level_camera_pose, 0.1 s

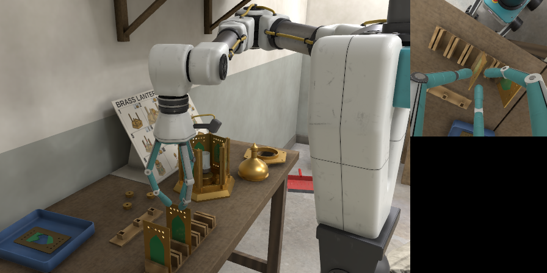R -62 373 633, 0 100 0, -48 0 -87, 24, tips 0 -19 199, 16 9 200, -16 9 200. Base. Camera 511, 0 33 94, 100 1 0
R484593408500600500452500413024t500500500i500500500m500500500 B500500500

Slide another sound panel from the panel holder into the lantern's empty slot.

R484598408500600500451500413015t500505499i493497498m507496498
